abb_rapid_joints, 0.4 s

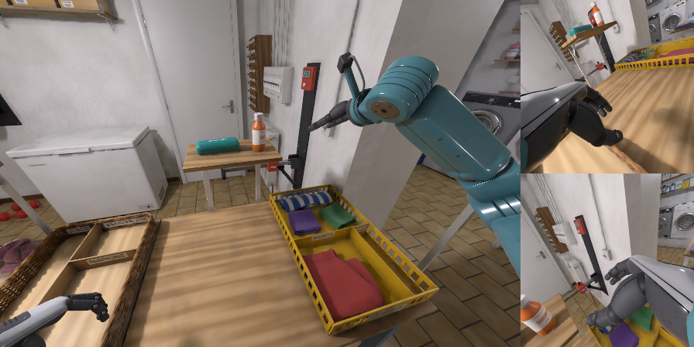R joints 85 57 -45 118 43 -96 120, 563 -304 486, 71 39 -59, 48 -88 0, 73, tips 15 3 124, 21 90 126, 4 91 126. L joints 62 95 -86 126 118 -20 -27, 355 283 162, -2 -39 -92, -84 51 -19, 41, tips 15 -19 125, 21 -75 125, 4 -75 125. Torso joints 342. Base. Head -14 32. Camera 143 -22 620, 83 -21 -52, -25 -97 0
T_ROB_R: MoveAbsJ [85.0,56.6,-45.1,118.0,42.8,-96.0,120.5], vmax, fine, tool0;
T_ROB_R: g_MoveTo 72.9;
T_ROB_R: Set_thumb [14.8,2.5,124.4];
T_ROB_R: Set_index [21.3,90.3,125.5];
T_ROB_R: Set_middle [4.1,90.5,125.7];
T_ROB_L: MoveAbsJ [62.1,94.7,-85.7,125.9,118.0,-19.5,-27.1], vmax, fine, tool0;
T_ROB_L: g_MoveTo 41.0;
T_ROB_L: Set_thumb [15.4,-18.7,124.7];
T_ROB_L: Set_index [21.0,-74.8,125.4];
T_ROB_L: Set_middle [4.1,-74.6,125.2];
Set_torso [341.6];
Set_base [0.0,0.0,0.0];
Set_head [-14.3,31.6];

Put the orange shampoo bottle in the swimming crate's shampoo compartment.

T_ROB_R: MoveAbsJ [87.3,47.0,-48.7,111.7,36.6,-97.6,121.6], vmax, fine, tool0;
T_ROB_R: g_MoveTo 79.2;
T_ROB_R: Set_thumb [14.8,0.0,124.4];
T_ROB_R: Set_index [21.3,94.1,125.5];
T_ROB_R: Set_middle [4.1,94.3,125.7];
T_ROB_L: MoveAbsJ [62.1,94.8,-85.7,125.9,118.0,-19.5,-27.1], vmax, fine, tool0;
T_ROB_L: Set_thumb [15.4,-18.4,124.8];
T_ROB_L: Set_index [20.9,-74.9,125.4];
T_ROB_L: Set_middle [4.1,-74.4,125.1];
Set_base [-0.1,0.0,0.0];
